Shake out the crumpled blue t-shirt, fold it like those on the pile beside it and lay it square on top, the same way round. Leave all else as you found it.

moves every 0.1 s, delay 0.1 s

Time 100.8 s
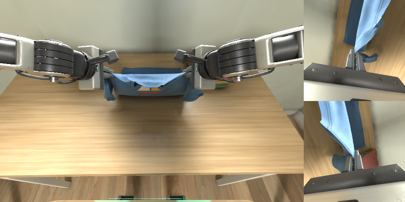C554 R528588339479576561500438578003e603515291 L463588339521576561500562422003e388517286 E500554

R500528475e505527500 L500528474497500500500
R500528475498500500500e507532498 L500528474498500500500
R500528474497500500500e502526500 L500527475498500500500e496527495
R500526474 L500527474498500500500
R500525475498500500500e503529495 L499526475498500500500
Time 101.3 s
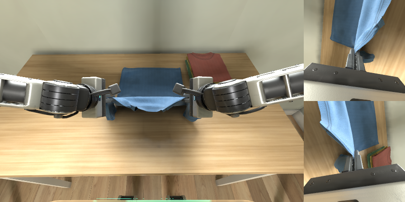C554 R528604324479579558500441581003e604529291 L463604324521579558500559419003e386531284 E500554

R500518482 L500517482
R500510489 L500509489499500500500
R500506492 L500507492
R500506493499500500500 L500507493499500500500e498512495
R500506493 L501506493e494517490
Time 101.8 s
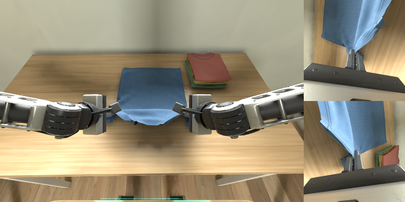C554 R528610318479580556500442582003e605536289 L463610318521580556500557418003e386536283 E500554

R494506492499499501500e504522490 L501504494e494521488
R493505492e511544474 L501503495e493524485
R504505495499500499500e514546465 L499503497e494523482
R508503498e510525476 L498502499e497513487
Re503507491 L499501500500500500500
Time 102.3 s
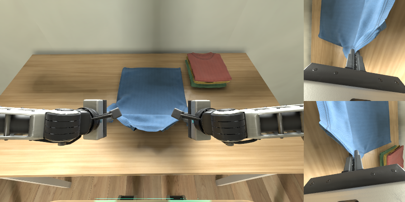C554 R528612314479581555500444583003e610553278 L463612315521580556500557418003e383548275 E500554

hold
L500500500
hold
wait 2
R500501499
hold
